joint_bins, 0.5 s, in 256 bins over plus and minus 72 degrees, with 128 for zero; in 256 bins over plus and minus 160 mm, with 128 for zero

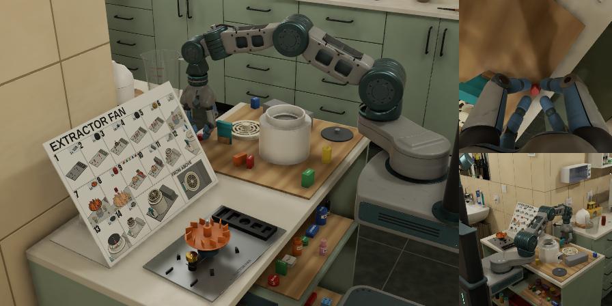R joints 34 -46 58 52 0 69 26, 710 7 35, 0 0 -100, 97 -25 0, 30, tips 0 -24 157, 24 0 157, 0 25 157, -24 0 157. Torso joints 522. Base. Camera -175 1287 797, 46 -75 -47, -86 -51 -1

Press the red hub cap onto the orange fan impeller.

128 128 129 129 128 126 128 47 128 128 128 128 128 128 128 128 128 128 128 128 128 128 128 128
